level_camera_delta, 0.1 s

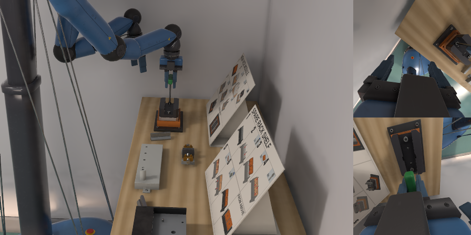R -2 686 1905, -1 100 0, -100 -1 3, 22. L -147 650 2034, 11 99 6, 45 0 -90, 94. Base. Camera 1700, 1 40 92, 100 -4 0

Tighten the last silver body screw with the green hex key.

R500490500500480500478 L500500500 B500500500
